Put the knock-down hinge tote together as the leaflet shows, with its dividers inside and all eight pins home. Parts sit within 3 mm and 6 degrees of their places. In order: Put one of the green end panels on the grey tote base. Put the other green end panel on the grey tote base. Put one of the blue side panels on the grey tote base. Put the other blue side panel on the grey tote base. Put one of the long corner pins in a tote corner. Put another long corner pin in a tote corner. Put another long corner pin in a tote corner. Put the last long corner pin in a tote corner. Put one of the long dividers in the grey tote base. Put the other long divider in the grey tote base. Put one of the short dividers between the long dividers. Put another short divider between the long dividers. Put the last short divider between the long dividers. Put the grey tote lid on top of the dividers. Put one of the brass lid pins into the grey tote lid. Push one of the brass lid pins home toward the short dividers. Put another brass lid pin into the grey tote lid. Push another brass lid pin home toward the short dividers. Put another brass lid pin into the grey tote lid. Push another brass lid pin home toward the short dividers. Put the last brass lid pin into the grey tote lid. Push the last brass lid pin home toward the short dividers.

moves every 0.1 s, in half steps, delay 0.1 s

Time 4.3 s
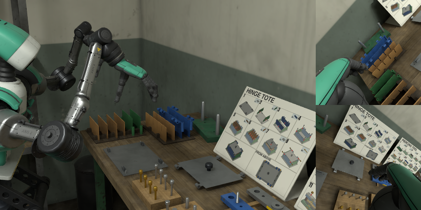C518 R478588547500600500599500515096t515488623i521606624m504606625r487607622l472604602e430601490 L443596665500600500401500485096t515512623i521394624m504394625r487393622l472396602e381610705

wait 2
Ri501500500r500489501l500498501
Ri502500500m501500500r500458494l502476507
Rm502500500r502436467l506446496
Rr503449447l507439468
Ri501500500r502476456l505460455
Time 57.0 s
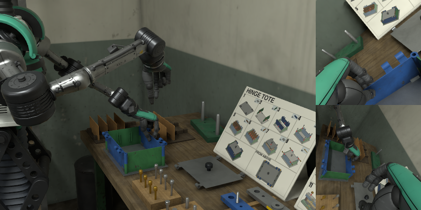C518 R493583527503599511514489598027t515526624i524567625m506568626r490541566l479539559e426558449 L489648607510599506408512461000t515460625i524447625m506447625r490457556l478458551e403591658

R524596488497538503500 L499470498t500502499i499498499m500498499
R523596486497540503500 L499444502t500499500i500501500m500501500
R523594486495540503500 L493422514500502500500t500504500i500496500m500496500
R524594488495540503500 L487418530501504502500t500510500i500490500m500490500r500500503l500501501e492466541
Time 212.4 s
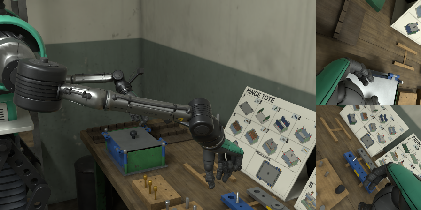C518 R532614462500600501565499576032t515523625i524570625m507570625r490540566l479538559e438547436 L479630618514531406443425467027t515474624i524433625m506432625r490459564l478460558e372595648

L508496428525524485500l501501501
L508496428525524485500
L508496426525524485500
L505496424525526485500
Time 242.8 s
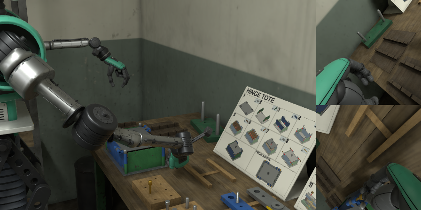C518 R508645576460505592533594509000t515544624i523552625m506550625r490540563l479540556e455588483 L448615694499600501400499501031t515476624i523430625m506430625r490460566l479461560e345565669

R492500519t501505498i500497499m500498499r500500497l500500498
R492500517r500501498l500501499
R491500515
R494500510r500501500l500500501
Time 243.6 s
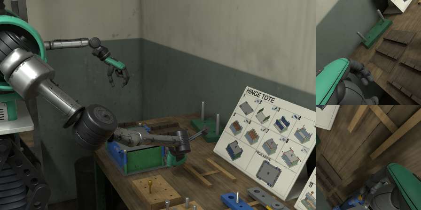C518 R507646579460505592533594509000t515543624i524552625m506551625r490541560l479540555e455588484 L448615694499600501400499501031t515476624i523430625m506430625r490460566l479461560e345565669

R510498477t501509497m500496498r500500499l500500499
R507500486t501510497i499495498r499500498
Rt501511496m500495498r499501498l500501498
Rt501511496i498494498r500501498
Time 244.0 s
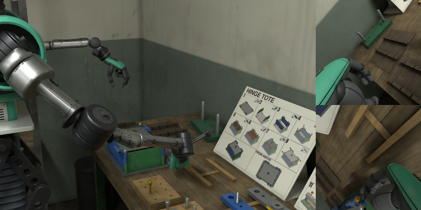C518 R509646575460506592533594509000t515544624i524552625m506551625r490541559l478540554e455588483 L448615694499600501400499501031t515476624i523430625m506430625r490460566l479461560e345565669

Rt501512495m499494497r500501498l500501498
R500494500m499494497r500501498
R501470496i498493497
R502446491499498498500i498493497l500500499
R499432480494494491500t501504498i499499499m500500499r500499501l501499501
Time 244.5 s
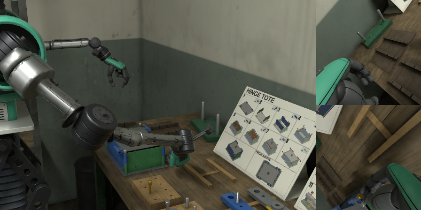C518 R509641575460506592533594509000t515545623i523551625m506551625r490543557l478542552e455587481 L448615694499600501400499501031t515476624i523430625m506430625r490460566l479461560e345565669

R494432469488490485500t500491500i501510501m501510500r500498505l501499504
R490452461482486478500t500482501i501511500m501516501r500498508l501498507e507452447
R486478460477484475500t500482501i501513500m501515501
R486490460477484475500i500509500r500499505l500500503
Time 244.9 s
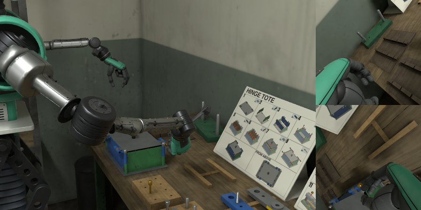C518 R507631567455521587545589502012t515534624i524560625m507562625r490541563l479540557e456579470 L448615694499600501400499501031t515476624i523430625m506430625r490460566l479461560e345565669

R484494461477484475500m500503500r500500502l500500502
R484496461478484473500
R484496461478484473500
R484496461477484475500
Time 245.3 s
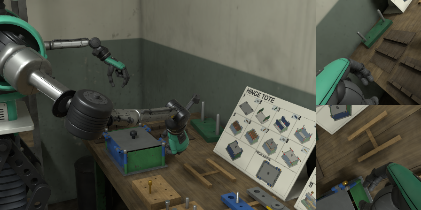C518 R504631558452544576562578493026t515526624i524567626m507568626r490540566l478539559e456572462 L448615694499600501400499501031t515476624i523430625m506430625r490460566l479461560e345565669

R482496461477484475500
R482494461477482475500
R482496461477482475500
R482498461476484473500
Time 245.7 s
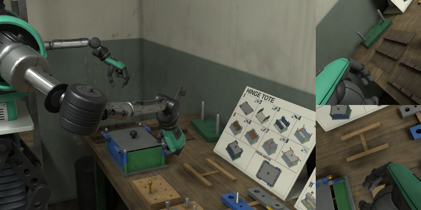C518 R501630549454565561577564490027t515526624i524567626m507568626r490541566l478539560e454566456 L448615694499600501400499501031t515476624i523430625m506430625r490460566l479461560e345565669

R480498464476484473500
R480496464477484475500
R480498462477484475500
R482498461477484475500
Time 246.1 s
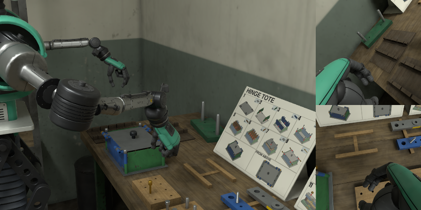C518 R497631540463582543589545490027t515526624i524567626m507568626r490541566l478539560e451562450 L448615694499600501400499501031t515476624i523430625m506430625r490460566l479461560e345565669

R480500464477484475500
R480502464477484475500
R480504464477484475500
R480510464476484473500
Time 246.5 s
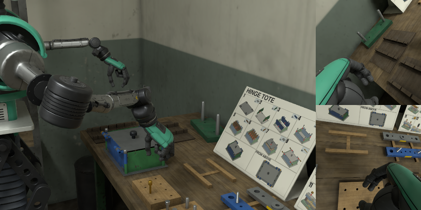C518 R494631532476594525596526495027t515526624i524567626m507568626r490541566l478539560e447559446 L448615694499600501400499501031t515476624i523430625m506430625r490460566l479461560e345565669

R481518466476484473500
R482530470479486476500
R483540475482488478500
R487540483485490483500
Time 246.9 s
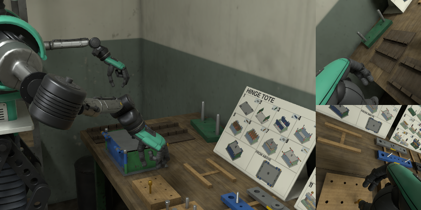C518 R490636524493599507600507503027t515526624i524567626m507568626r490541566l478539560e444558443 L448615694499600501400499501031t515476624i523430625m506430625r490460566l479461560e345565669

R491536490489492488500
R497522495
hold
hold
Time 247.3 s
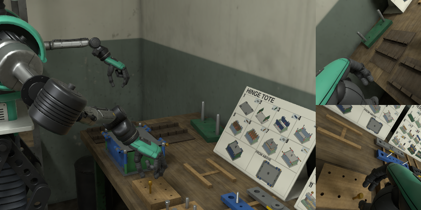C518 R489642522500600501600500508027t515526624i524567626m507568626r490541566l478539560e444561443 L448615694499600501400499501031t515476624i523430625m506430625r490460566l479461560e345565669

hold
R502512499
R502526499499500498500
R502530499
R500524500t500502500i500496500m500497500
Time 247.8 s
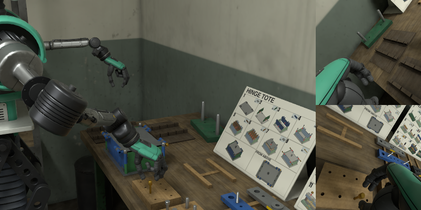C518 R490645522500600501600500508027t515526624i524567626m507568626r490541566l478539560e444562444 L448615694499600501400499501031t515476624i523430625m506430625r490460566l479461560e345565669

R500514500t500504500i500494500m500494500
R500506500t500504500i500494500
Rt500504501m500496500
Rt500503501
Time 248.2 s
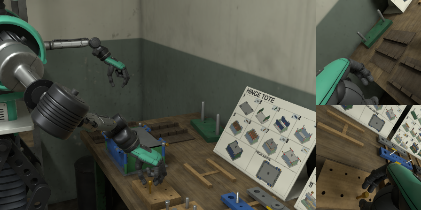C518 R490648522501600500600499508019t515529624i524562626m507563626r490541566l478539560e444564445 L448615694499600501400499501031t515476624i523430625m506430625r490460566l479461560e345565669

Rt500502499i499497499m500497499
Rt500508497i499493498m499494498r500500498l501500498
Rt499506500i500495500m500495500r500500501l501500500
Rt499502501m500496501r500500501
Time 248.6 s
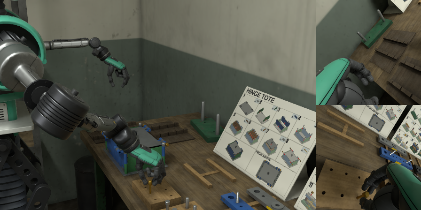C518 R490649522501600500600499508010t516533624i523558625m506559625r490541565l479539559e444564445 L448615694499600501400499501031t515476624i523430625m506430625r490460566l479461560e345565669

Rt500499500i500502500m500501500r500500501l500500501
Rt501505498i499499499m500498498r500500498l500500499
Rt501508496r500500497l500500497
Rt501505498r500500497
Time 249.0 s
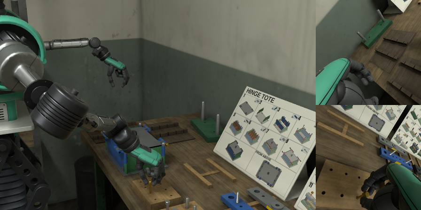C518 R490648522501600500600499508008t515535624i523557625m506558625r490540566l479539559e444564445 L448615694499600501400499501031t515476624i523430625m506430625r490460566l479461560e345565669

Rt500505498i500497499m499497499r500500497l501500497
Rm499497498r500500497
R500498500t500507498i499495498m500495498r500500497l501501498
R500488500r500500497l500500498
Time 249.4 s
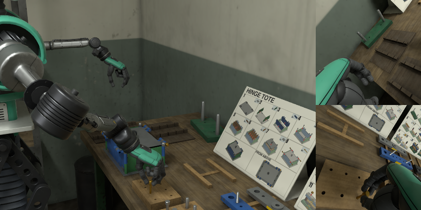C518 R490649522501600500600499508006t516536623i524557625m506557624r490540562l479539556e444564445 L448615694499600501400499501031t515476624i523430625m506430625r490460566l479461560e345565669

R500476500i499496499m500496499l500500498
R498458501t500508498r500501497l500500498
R498446501l500501498
R500446500t500509497m500495498
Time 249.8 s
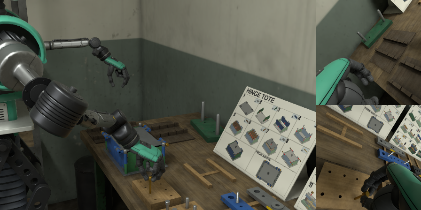C518 R490644522501600501600499508005t516536623i523556625m506556625r490540559l479540553e444562444 L448615694499600501400499501031t515476624i523430625m506430625r490460566l479461560e345565669

R500456500t500509497i499495498r499501499l500501499
R500474500t500510497l500501499
R500492500m500494498r500501499
Rr500501499
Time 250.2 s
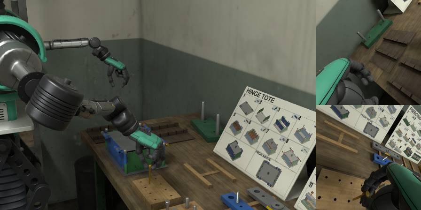C518 R490635522501600500600499507005t516536623i523556625m506556625r490542557l478541551e443558442 L448615694499600501400499501031t515476624i523430625m506430625r490460566l479461560e345565669

hold
R500498500501500502500t500511496m499494497r500501499
R497496503506504509500
R496496507512508515500
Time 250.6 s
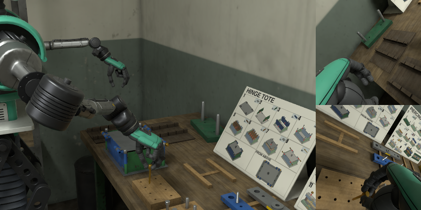C518 R490634522500600501600500508005t516536624i523556625m506556625r490543556l478542551e443558442 L448615694499600501400499501031t515476624i523430625m506430625r490460566l479461560e345565669

R494494510518512520500
R492494510521514524500
R491494513524516527500
R491494513524516527500
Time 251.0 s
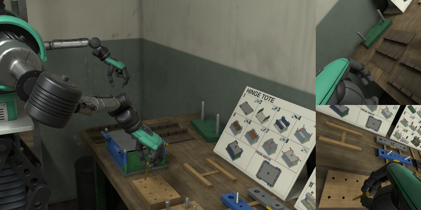C518 R488634524487598513599513500004t516537623i523556625m506556625r490543556l478542551e442556441 L448615694499600501400499501031t515476624i523430625m506430625r490460566l479461560e345565669

R491494513524516527500
R491496513524516527500
R491498513524514527500
R488500511524514527500
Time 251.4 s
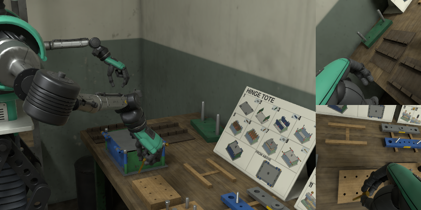C518 R485632528470590532594534493004t516537623i523556625m506556625r490543556l478542551e442555440 L448615694499600501400499501031t515476624i523430625m506430625r490460566l479461560e345565669

R489502513524516527500
R487504514524516527500
R488506516524514527500
R488508516524514527500e502498501
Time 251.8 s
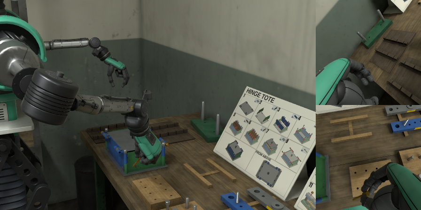C518 R482633531458575551584553490004t516537623i523556625m506556625r490543556l478542551e441554440 L448615694499600501400499501031t515476624i523430625m506430625r490460566l479461560e345565669

R488510516524516527500
R488512516522516527500
R482518517522516527500
R482520519524516527500
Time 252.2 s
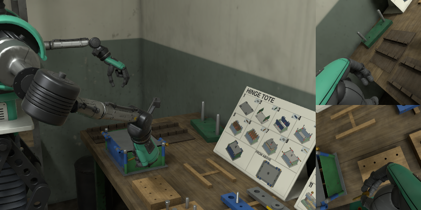C518 R479634536451556567570571492004t516537623i523556625m506556625r490543556l478542551e442555440 L448615694499600501400499501031t515476624i523430625m506430625r490460566l479461560e345564669

R484520519523514525500
R484522519523514525500
R483524521524516527500
R481524523524516527500
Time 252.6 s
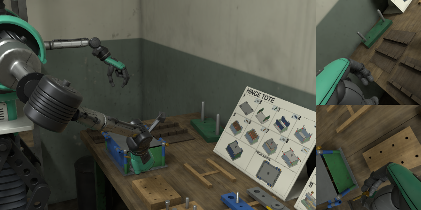C518 R475638540451534580554584498004t516537623i523556625m506556625r490543556l478542551e442559441 L448615694499600501400499501031t515476624i523430625m506430625r490460566l479461560e345564669

R480526526521514525500
R478528528519514524500t499511497m500494497
R483524529515510519500
R486520524511508512500
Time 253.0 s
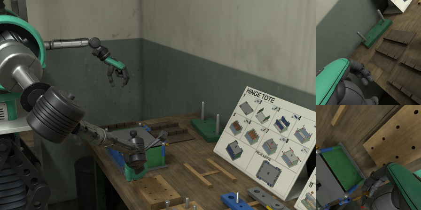C518 R471642547456511589538592507004t516537623i523556625m506556625r490543556l478542551e442567444 L448615694499600501400499501031t515476624i523430625m506430625r490460566l479461560e345564669

R491510515
hold
R500500500500500500500
hold
